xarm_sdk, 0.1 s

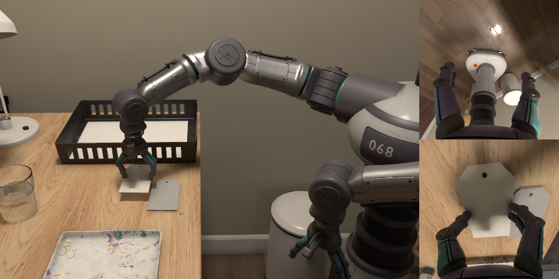R 367 -443 33, 0 0 -100, -68 73 0, 48, tips 0 -29 96, 8 30 97, -8 30 97. L 326 -4 30, 0 0 -100, 0 -100 0, 83, tips 0 50 96, 8 -49 97, -8 -49 97. Camera 807 200 558, -63 -60 -49, -69 72 0
right.set_servo_cartesian([367.2, -442.8, 32.9, 179.9, 0.0, -137.3])
right.set_gripper_position(493)
right.move_thumb(0.0, -29.3, 96.0)
right.move_index(7.6, 30.1, 96.6)
right.move_middle(-7.6, 30.2, 96.5)
left.set_servo_cartesian([326.0, -4.4, 29.6, -180.0, 0.0, 0.0])
left.set_gripper_position(850)
left.move_thumb(0.0, 50.0, 96.0)
left.move_index(7.6, -49.3, 96.7)
left.move_middle(-7.6, -49.3, 96.7)

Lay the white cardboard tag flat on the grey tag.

right.set_servo_cartesian([357.6, -409.4, 32.5, 179.9, 0.0, -137.8])
right.set_gripper_position(340)
right.move_thumb(0.0, -10.4, 92.0)
right.move_index(7.6, 14.2, 94.6)
right.move_middle(-7.6, 15.3, 94.5)
left.set_servo_cartesian([325.9, -4.3, 29.6, -180.0, 0.0, 0.0])
